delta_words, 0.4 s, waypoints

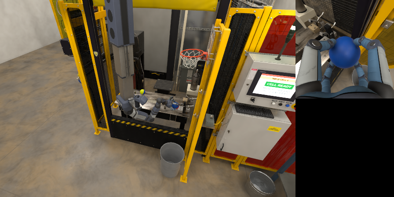R 344 1213 1489, 81 51 29, -10 60 -79, 66, tips 0 -40 148, 41 0 148, -1 43 147, -48 0 147. Base. Camera 2207, 0 60 80, 100 -1 0

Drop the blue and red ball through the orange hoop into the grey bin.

R left 2 close 16t500505499i494500499m501493499r504500499 B500500500
